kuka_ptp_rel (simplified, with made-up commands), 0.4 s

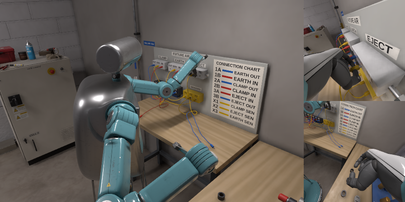R joints -27 59 51 127 103 -80 0, 311 -352 230, -18 39 -91, 91 42 0, 9, tips 18 30 106, 18 65 108, 6 43 74. L joints 72 5 7 67 -54 -111 89, 602 456 311, 37 23 -90, 48 -88 -2, 2, tips 18 -35 105, 19 -57 107, 6 -45 64. Torso joints 316. Base. Camera 54 -912 790, 16 90 -41, 98 -20 -6

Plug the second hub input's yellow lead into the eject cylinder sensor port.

R: PTP_REL {A1 0.03, A2 0.10, A3 -0.12, A4 -0.05, A5 -0.02, A6 0.08, A7 0.02}
R: GRIP(9.8)
L: PTP_REL {A1 0.78, A2 0.06, A3 0.15, A4 -1.93, A5 0.17, A6 0.82, A7 0.85}
L: GRIP(0.0)
L: SET_thumb({thumb_x 0.2, thumb_y -2.3, thumb_z -0.2})
L: SET_index({index_x 0.2, index_y 1.5, index_z -0.3})
